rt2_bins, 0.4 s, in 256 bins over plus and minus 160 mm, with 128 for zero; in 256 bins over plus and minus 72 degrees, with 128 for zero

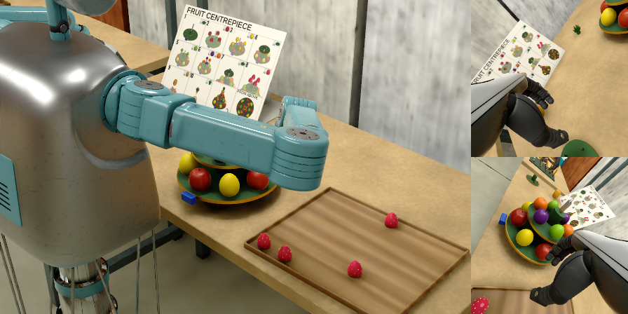R 376 -260 1029, 0 1 -100, 50 87 0, 56, tips 15 11 124, 21 82 125, 4 82 125. L 433 418 1036, 0 0 -100, -91 41 0, 54, tips 15 -12 125, 21 -81 125, 4 -81 125. Base. Camera -697 -1176 1897, 62 60 -51, 69 -73 -2

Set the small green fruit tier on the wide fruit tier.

0 130 68 108 128 128 117 106 128 128 128 128 128 128 128 128 128 122 163 103 127 128 145 111 128 128 128 128 128 128 128 128 128 128 128 128
